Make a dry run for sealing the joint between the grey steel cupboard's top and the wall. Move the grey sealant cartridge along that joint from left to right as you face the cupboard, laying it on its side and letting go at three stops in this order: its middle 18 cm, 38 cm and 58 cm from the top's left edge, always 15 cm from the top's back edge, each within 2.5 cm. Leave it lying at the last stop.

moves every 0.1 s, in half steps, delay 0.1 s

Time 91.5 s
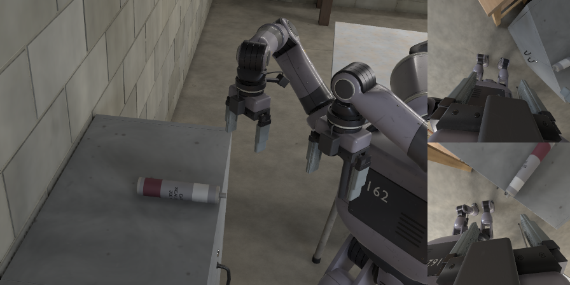C533 R531677524499600500438499579094e555638590 L570660461500600500437500578094e623636423

hold
R498500502
R494504510500506502500
R483508521500512504500
R473516535500520508500
R464524547502526510500e507530532
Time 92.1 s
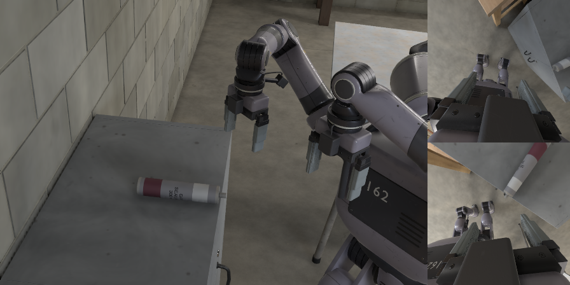C533 R529678527497600500443498582094e555641594 L570660461500600500437500578094e623636423

R458530557502532512500e509536538
R454538562502536514500e505548542
R452548562502538514500e500560544
R454558558501538516500
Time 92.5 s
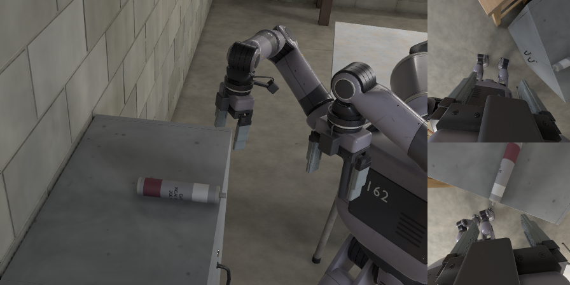C533 R521684538490599502462494592094e556648600 L570659461500600500437500578094e623636423

R454564548501538516500
R457566537499534518500e485578524
R459566521499530518500e477582515
R464562501499526520500e470580503
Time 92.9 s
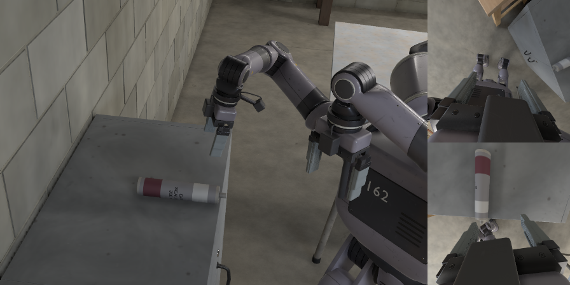C533 R511697548479598506488492599094e555663607 L570660460500600500437500578094e623636423

R466556485499522522500e466572493
R471546471497516522500e461566483
R473534461497512522500e463556477
R478524455495508524500
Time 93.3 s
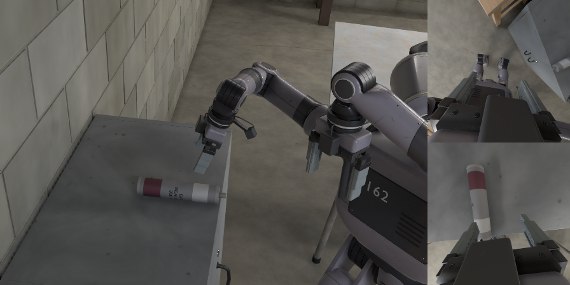C533 R504709546466594508506493600094e548679606 L570660461500600500437500578094e623636423

R484516455495506522500e469534473 Le502500500
R487508458495504520500e471528475
R489500464495502518500e477516477
R493502474498500512500e484508487
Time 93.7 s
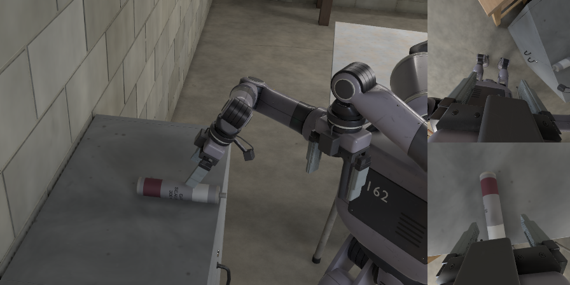C533 R500713537452588507511498599094e541687600 L570660461500600500437500578094e623635423

R496500486
hold
hold
R500500500
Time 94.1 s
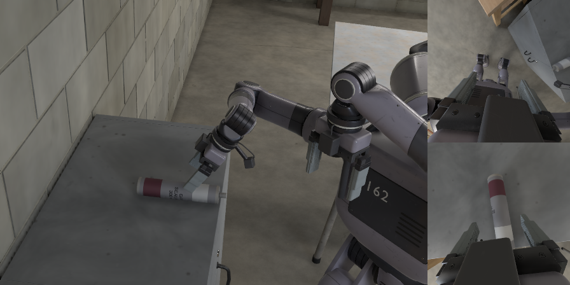C533 R500713533448585506511500599094e538688597 L570660461500600500437500578094e623635423

hold
R498504500
R484522505498500502500
R470544511
R468552511
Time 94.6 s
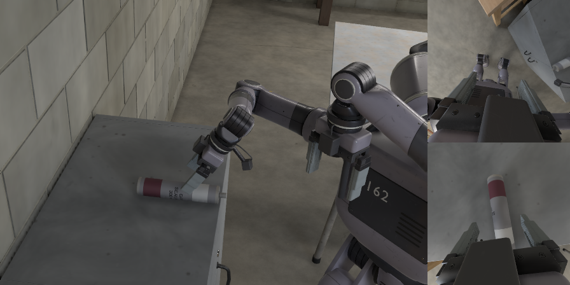C533 R497716534447585506511500599094e539688598 L570660460500600500437500578094e623635423

R472546507500500500460
R478534503500500500460
R486524502500500500460
R492512500
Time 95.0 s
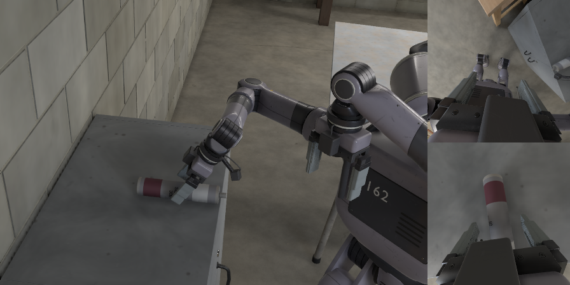C533 R492725535447585506511500599094e541687600 L570660461500600500437500578094e623635423

R498504500
R500500500500500500460
R500500500500500500460
R500500500500500500460
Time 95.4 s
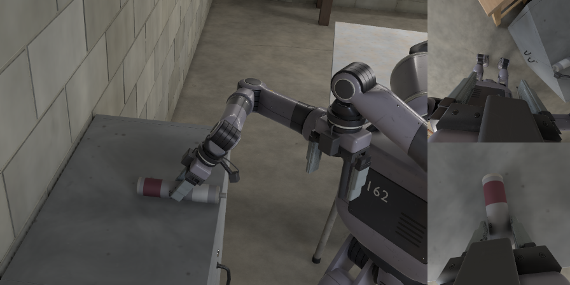C533 R491726535447585506511500599054e541687600 L570660461500600500437500578094e623635423

R500500500500500500460
R500500500500500500460
R500500500500500500490
R500500500500500500490
R500500500500500500490
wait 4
R492464494
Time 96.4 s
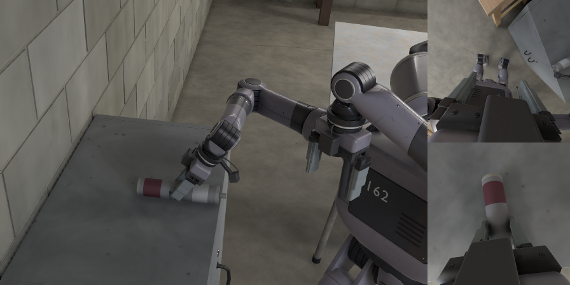C533 R491726535447585506511500599047e541687600 L570660461500600500437500578094e623635423

R481434483
R453430462
R432450446
R418474433
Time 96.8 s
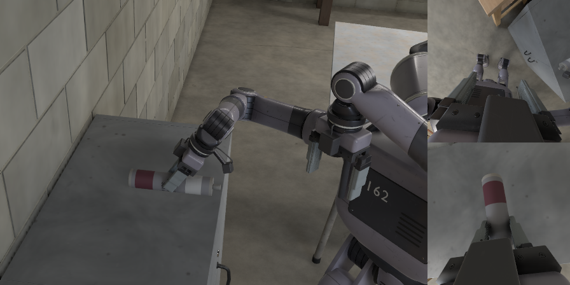C533 R482715528448585506512500599047e532694588 L570660461500600500437500578094e623635423

R414488431
R412496429
R412496429
R412496429498498502500
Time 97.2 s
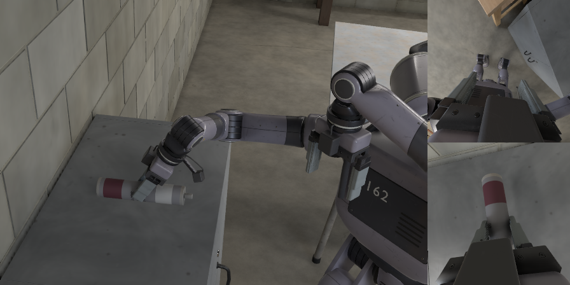C533 R466714515448585506512500599047e525697573 L570660461500600500437500578094e623635423

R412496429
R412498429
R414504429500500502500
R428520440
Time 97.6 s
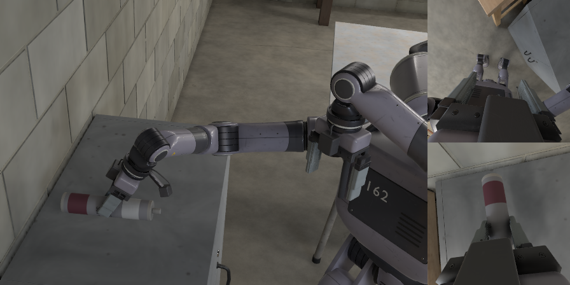C533 R448714501448585506511500599047e520694552 L570660461500600500437500578094e623635423

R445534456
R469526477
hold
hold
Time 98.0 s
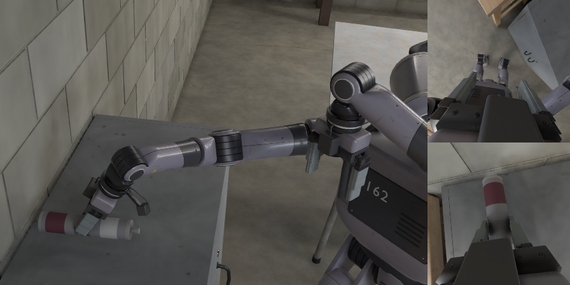C533 R438719493448585506511500599038e520690535 L570660460500600500437500578094e623635423

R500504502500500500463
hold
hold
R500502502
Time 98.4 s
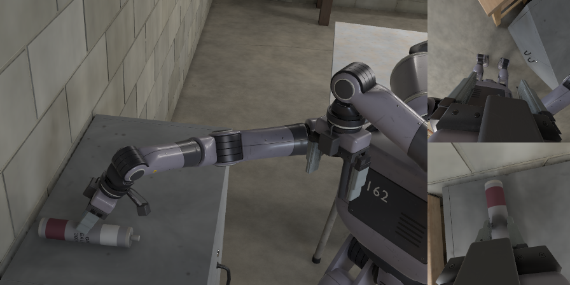C533 R438720493447585506511500599034e520690535 L570660461500600500437500578094e623635423

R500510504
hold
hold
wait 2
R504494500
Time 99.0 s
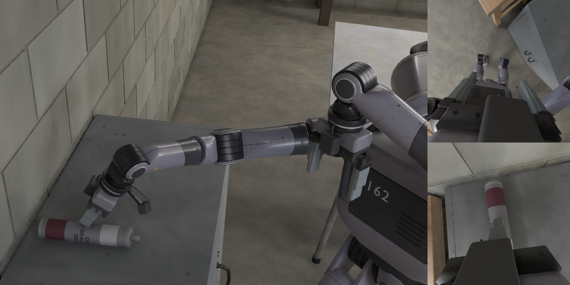C533 R439718493447585505511501599000e520690535 L570660461500600500437500578094e623635423

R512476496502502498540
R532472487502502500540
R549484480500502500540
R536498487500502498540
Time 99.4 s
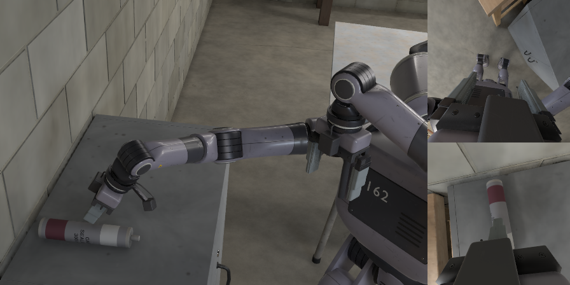C533 R443714491447585507512500599000e520689536 L570660460500600500437500578094e623635423

R512502496500502498540
R502502500500500500540
R500500500500500500540
R500500500500500500516
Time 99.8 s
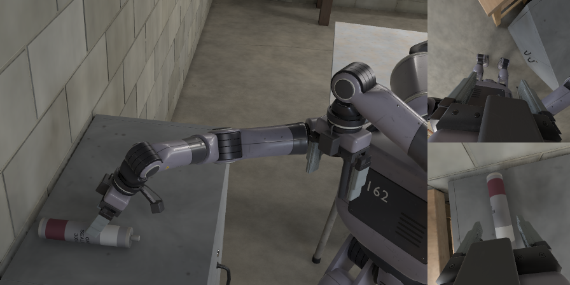C533 R447714490448585507513500599089e520690537 L570660461500600500437500578094e623635423

R500500500
hold
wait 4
R500498498
hold
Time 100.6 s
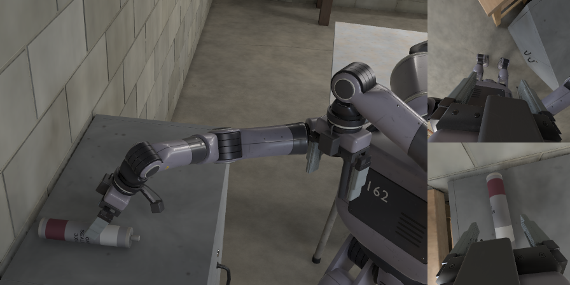C533 R446714490448585507513500599094e520690538 L570660461500600500437500578094e623635423

hold
hold
R484520507
R470540513500498500500
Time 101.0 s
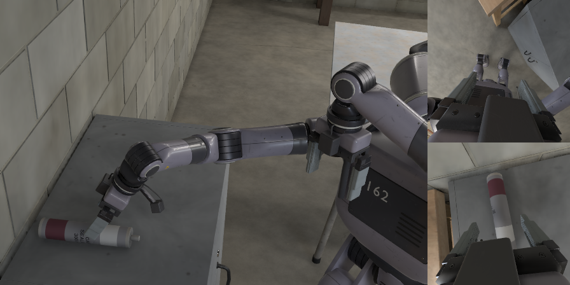C533 R446714490448585507513500599094e520690537 L570660461500600500437500578094e623635423

R466550513
R472542507500498500460
R480532503500500500460
R486522502500500502460
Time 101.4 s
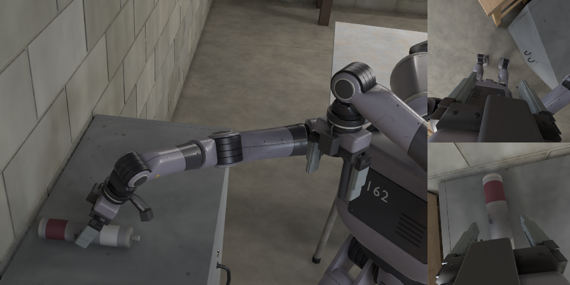C533 R439724492448585507512500599094e521692535 L570660461500600500437500578094e623635423

R492512500
R496504502500500500500
R500500500500500500460
R500498500500500500460
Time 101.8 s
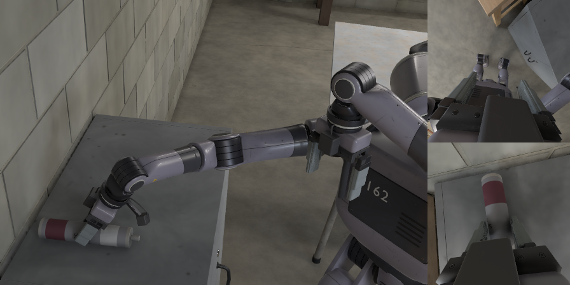C533 R438726492448585507512499599054e521693535 L570660461500600500437500578094e623635423

R500500500500500500460
R500500500500500500460
R500500500500500500490
R500500500500500500490
R500500500500500500490
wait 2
R500484498500486500500
